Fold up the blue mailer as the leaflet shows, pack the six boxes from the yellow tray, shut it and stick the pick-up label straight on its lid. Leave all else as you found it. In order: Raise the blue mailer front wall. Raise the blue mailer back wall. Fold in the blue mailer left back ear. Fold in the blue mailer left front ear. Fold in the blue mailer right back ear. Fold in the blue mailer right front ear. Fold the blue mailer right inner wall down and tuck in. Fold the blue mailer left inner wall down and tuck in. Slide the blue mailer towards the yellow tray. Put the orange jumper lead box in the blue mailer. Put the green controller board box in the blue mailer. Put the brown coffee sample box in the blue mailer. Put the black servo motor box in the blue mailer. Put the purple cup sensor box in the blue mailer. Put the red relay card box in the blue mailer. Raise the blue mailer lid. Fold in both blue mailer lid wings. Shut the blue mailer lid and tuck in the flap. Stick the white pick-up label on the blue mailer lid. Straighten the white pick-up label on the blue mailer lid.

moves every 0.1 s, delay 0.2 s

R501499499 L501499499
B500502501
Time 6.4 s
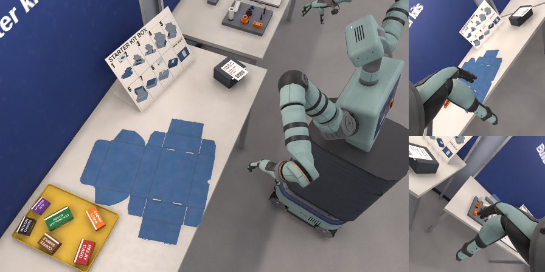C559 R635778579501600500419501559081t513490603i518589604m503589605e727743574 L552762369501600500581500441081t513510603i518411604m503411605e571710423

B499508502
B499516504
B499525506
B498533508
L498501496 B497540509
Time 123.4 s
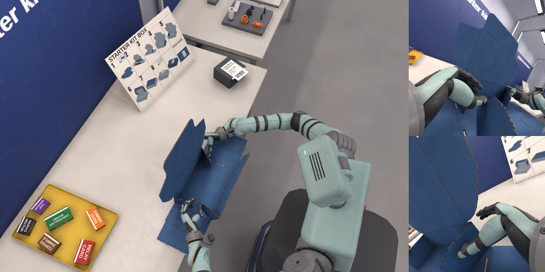C559 R496821423456520413411500545081t513491603i517585605m503586605e608818459 L493816365540519590586526456016t512475604i517447606m503446606e509782254

R499500492i500495500m500494500 Lm497500499
R499500493500501500500t500501500i500495500m500494500
R499499493500501500500i500494500m500495500
R499499494i500494500m500495500e498498500
R499499496500501499500i500495500m500495500
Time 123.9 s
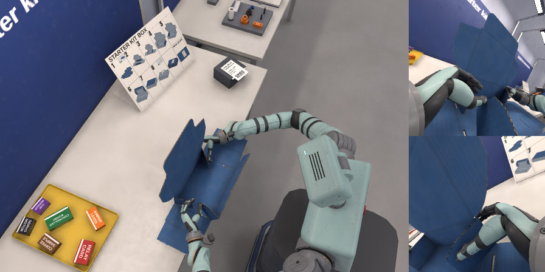C559 R496821419454520414412500547076t513488603i517577605m504577605e607816461 L493816365540519590586526456016t513475604i517447606m503447605e509782254

Ri500495500m500495500
Ri500495500m500495500
R499500500i500495500m500495500 Lm497500501
Ri500495500m500495500
Ri500495500m500495500
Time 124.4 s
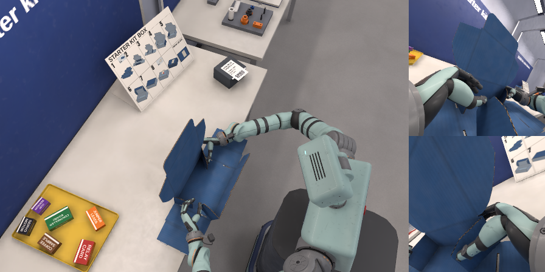C559 R496821418453521414413501548068t512489603i517569605m504570605e607816461 L493816365540519590586526456016t513475604i517447606m503446605e509782254

Ri500495500m500495500
Ri500495500m500495500 Lm497500500
Ri500495500m500495500
Ri501495500m500495500
Ri501495500m500495500
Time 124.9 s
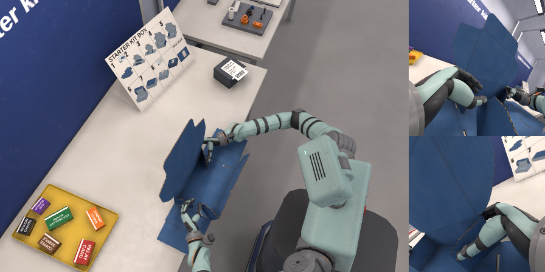C559 R496821418453521414413501548061t513489603i517562605m504562605e607816461 L493816365540519590586526456016t513475604i517447606m503446606e509782254

Ri500495500m500495500
Ri500495500m500495500
Ri500495500m500495500
Ri500495500m500495500
Ri500495500m500495500
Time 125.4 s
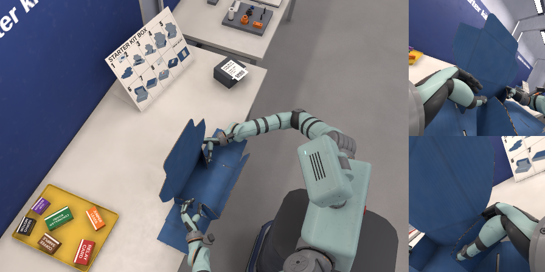C559 R496821418453521414413501549054t513488603i518554605m504555605e607816461 L493816365540519590586526456016t513475604i517447606m503446605e509782254

Ri500495500m500495500
Ri500495500m500495500
Ri500495500m500495500
Ri500494500m500495500
Rt500507502i500496499m500499499
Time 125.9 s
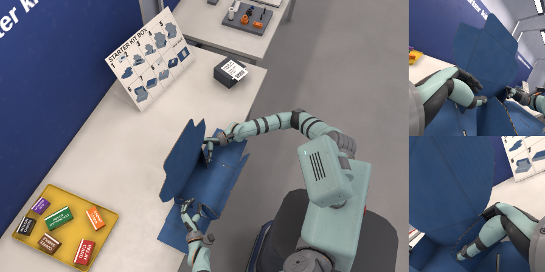C559 R496821418453521414413501549047t513488603i518548605m504548605e607816461 L493816365540519590586526456016t513475604i517447606m503446605e509782254

Rt500521504i499492496m500497498
Rt501533503i498486492m500494496
Rt501535500i498482490m500491495 Lm497500499
Rt501523499i498484491
Rt501515497i497486493m501493498
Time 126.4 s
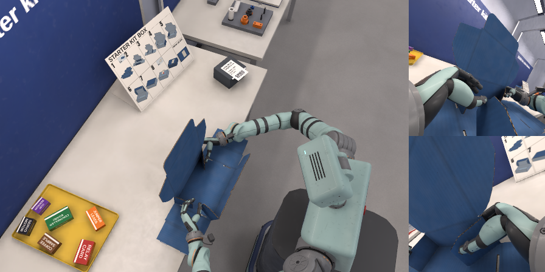C559 R496821418453521414413501549026t513503606i518541604m504543604e607816460 L493816365540519590586526456016t512475604i517447606m503446605e509782254

Rt501521492i497485492m501491499 L500505500499500498500
R499499500500499500500t502523491i497484491 Lm497500501
R498500500500498500500
R496500500500497500500m500494497
R494500501500497500500i498487492e492497500 Lm498500500
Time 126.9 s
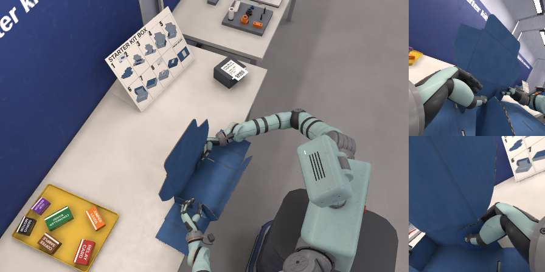C559 R495821418453520414412501548004t513517605i517533602m504534602e606815461 L493816365540519590586527456016t513475604i517447606m503446605e509782254

R493500501500497500500t502526492i498489493 Lm498501500
R494500501500497500500
R495500501
Ri498490494m501495497
R498500500500500500500 Lm498502500
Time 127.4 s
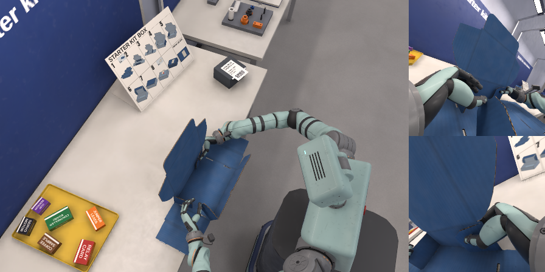C559 R493821418458520411410501543004t513516604i517532601m504532602e603815460 L493816365540519590586527456016t513475604i517447606m503445606e509782254

Lm498503499
Rt501526492i498491495
hold
Rt500516497i499495497m501497498 Lt500501501
Rt500503500i500499500m500499500
Rt500499500i500501500m500501500 Lt500502501
R500500499t500499500i500501501m500502500
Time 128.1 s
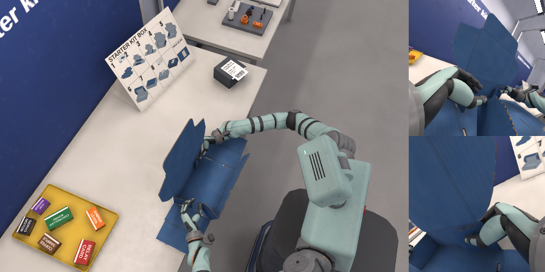C559 R492821418459520411409501542004t513516604i517532601m504532602e602816459 L493816365540519590586526456015t513474604i517447606m503446605e509782254

Rt500499499i500502501m500503500 Lt500502500
Rt500498499i500502501m500503500 Lm498502500
Rt500496499i501512502m499512501
Rt500493500i501521503m499519502
Rt500489500i501530503m499527503
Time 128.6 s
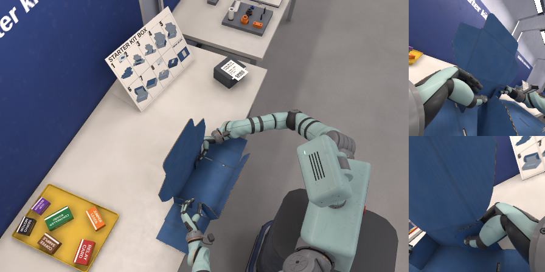C559 R492821418459520411409501542010t513512604i517535603m504535602e602816459 L493816365540519590586526456016t513475605i517447606m503446605e509782254

Rt499484499i500527501m500526502
Rt500482498i500524500m500524501
Rt500479495i500521500m501520501 Lt499502500m498501499
Rt502479491i500519499m500520500
Rt500487494i500513499m500515500
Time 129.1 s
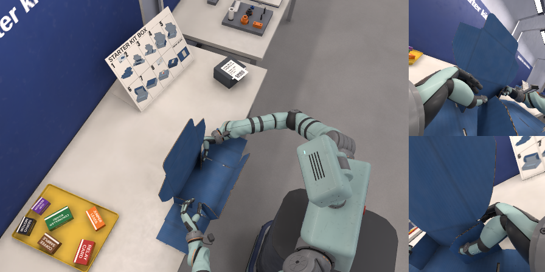C559 R492821418459520411409501542061t513495603i518568606m503568605e602816459 L493816365540519590586526456016t513475605i517447606m503447605e509782254

Rt500498498i500507498
Rt500504502
Rt501504502 Lm498500500
Lt498502500
Rt502502500 Lt499501500
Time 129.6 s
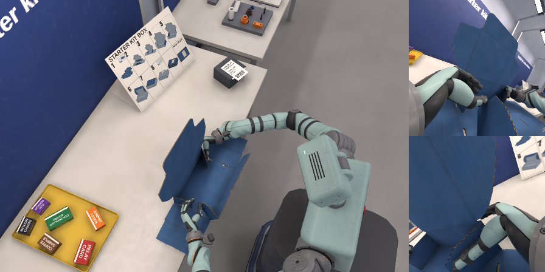C559 R492821418459520411409501542081t513478597i518588604m503589606e602816459 L493816365540519590586526456016t513475604i517447606m503447605e509782254

Rt502502500
Rt501503500 Lt500499500m498500501
Rt498502500 Lt501499500
hold
Rt499500500
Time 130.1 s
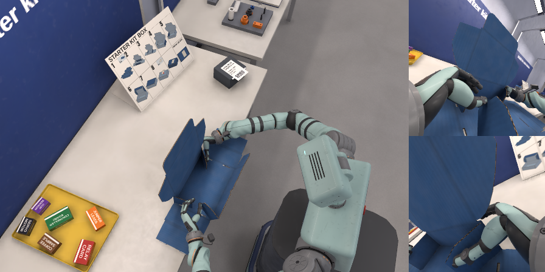C559 R492821418459520411409501542081t515481598i518589604m503589606e602816459 L493816365540519590586526456017t512476604i517447606m503446605e509782254

Rt501499501
hold
Lm498501499
hold
Rt499500500
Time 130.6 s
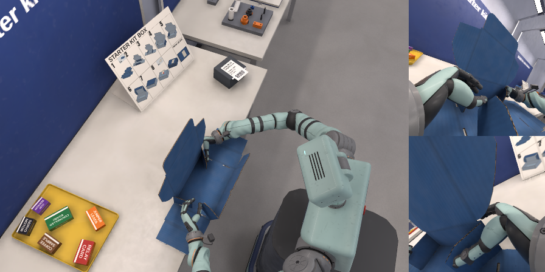C559 R492821418459520411409501542081t515481599i518589604m503589606e602816459 L493816365540519590586526456016t513475604i517447606m503446605e509782254

hold
Rt500500499
Rt501501500
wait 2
Rt499500500
Rt498501500
hold
Rt501501500 Lm498500501
Rt498500500
Rt500500501
Rt498501500
Rt502501501
Rt500501500 Lm498501499
hold
Rt501500500
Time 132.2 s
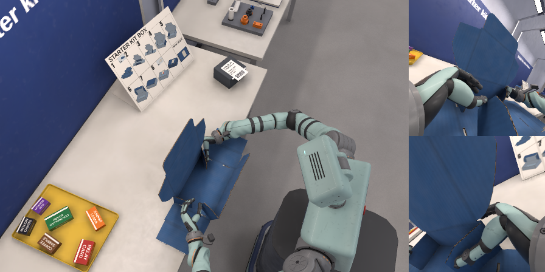C559 R492821418459520411409501542081t513481598i518589604m503589606e602816459 L493816365540519590586526456016t513475604i517447606m504446606e509782254

Rt500501500
Rt502500500
Rt498500500
Rt500500501
Rt501500500
R502499502t502500500
R506499508t500500499
R511499515t501500500
R515498522500500501500
R518498527501500502500
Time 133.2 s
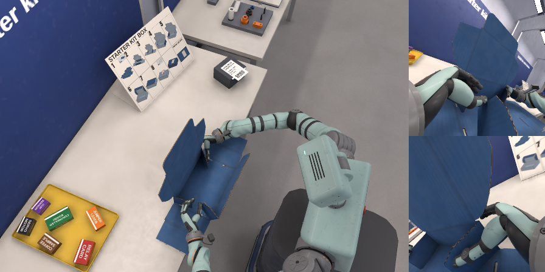C559 R494821420459520411409501542081t514481598i518589604m503589606e604816460 L493816365540519590586526456016t513475604i517447606m504446605e509782254

R519498529t499502501
R523497527501501501500t497503502
R530499519502501502500t497504502
R536500511502500503500t498505503
R538499507502500504500t501505503 Lm498500501
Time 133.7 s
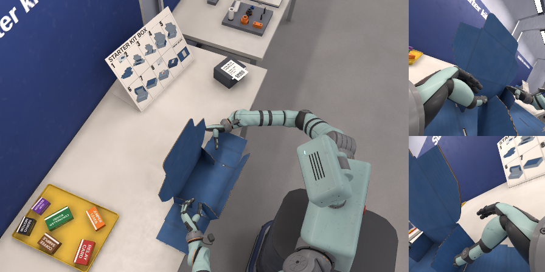C559 R504820434457521412410498543081t514482599i518589604m503589606e616818461 L493816365540519590586526456016t513475604i517447606m504447605e509782254

R538498505502501504500t502505503
R538499504502501503500
R538500501501500503500t500502501
R536502495501500503500
R535505490502500503500
